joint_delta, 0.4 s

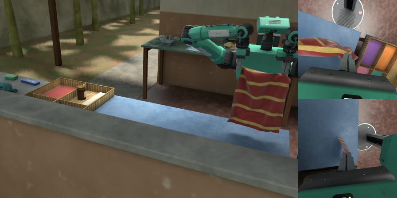R joints 126 32 -93 98 130 -106 -28, 477 -121 415, -14 -3 -99, -98 -13 15, 3. L joints 121 34 -84 104 130 -106 86, 444 113 412, -14 -2 -99, -14 99 0, 3. Torso joints 555. Base. Camera 2089 16 903, -84 -35 -41, -40 92 2

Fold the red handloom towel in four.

R500500500500500500500501 L500500500500500500500501 B500500500
